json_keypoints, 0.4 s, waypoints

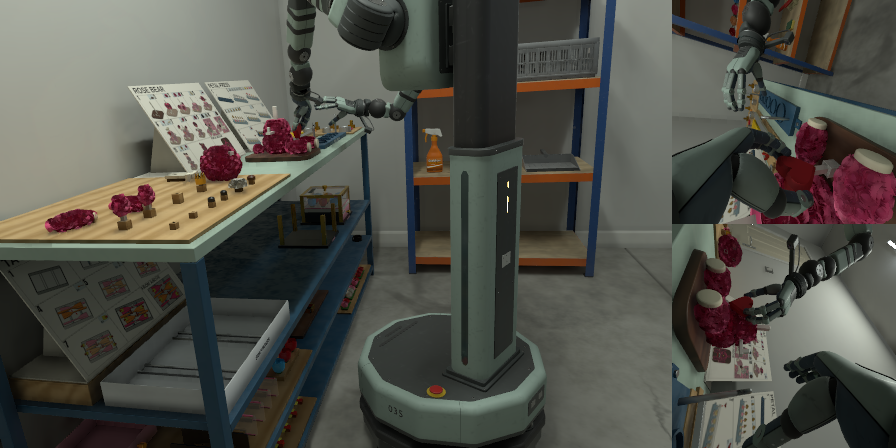R 632 -195 899, 81 46 -38, -10 73 67, 81, tips 13 -11 103, 18 89 104, 3 89 105, -11 90 102. L 572 -10 881, 38 19 -90, -43 90 1, 48, tips 13 -10 104, 19 -67 105, 5 -73 105, -8 -36 47. Base. Camera -676 1108 1026, 67 -68 -28, -72 -69 -7
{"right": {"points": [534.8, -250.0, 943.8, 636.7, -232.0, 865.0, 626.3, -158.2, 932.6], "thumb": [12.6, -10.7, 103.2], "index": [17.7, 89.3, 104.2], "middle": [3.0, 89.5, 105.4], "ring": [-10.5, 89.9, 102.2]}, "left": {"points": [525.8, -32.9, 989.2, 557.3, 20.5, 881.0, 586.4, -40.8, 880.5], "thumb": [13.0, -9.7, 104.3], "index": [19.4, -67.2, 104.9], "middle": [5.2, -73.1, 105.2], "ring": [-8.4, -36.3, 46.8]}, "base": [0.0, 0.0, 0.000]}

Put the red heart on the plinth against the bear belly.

{"right": {"points": [534.5, -250.0, 943.9, 636.5, -232.0, 865.1, 626.1, -158.2, 932.6], "thumb": [12.5, -10.2, 103.3], "index": [17.8, 89.0, 104.3], "middle": [2.9, 89.7, 105.4], "ring": [-10.6, 89.9, 102.2]}, "left": {"points": [525.8, -32.8, 989.4, 556.9, 21.5, 881.2, 586.8, -41.4, 880.6], "thumb": [13.0, -8.7, 104.3], "index": [19.5, -68.2, 105.0], "middle": [5.2, -74.2, 105.2], "ring": [-8.3, -36.4, 46.8]}, "base": [0.0, -0.1, 0.000]}
